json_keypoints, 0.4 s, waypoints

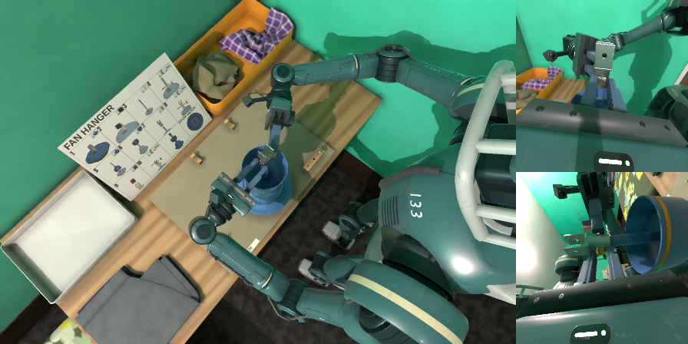R 414 38 326, -46 88 -9, 17 -1 -99, 21. L 418 94 326, -9 -100 0, -99 9 -13, 19. Base. Camera 280 296 1059, 17 -25 -95, -82 -58 0
{"right": {"points": [469.8, -67.6, 336.7, 410.6, 38.3, 346.4, 417.5, 38.0, 306.3]}, "left": {"points": [429.1, 213.5, 325.4, 398.9, 95.8, 323.2, 437.4, 92.3, 328.2]}, "base": [0.0, 0.0, 0.000]}

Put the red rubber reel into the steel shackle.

{"right": {"points": [498.3, -139.0, 342.7, 438.7, -33.0, 355.4, 446.5, -33.4, 309.1]}, "left": {"points": [419.4, 290.0, 331.0, 387.7, 172.4, 328.7, 429.2, 168.7, 334.0]}}
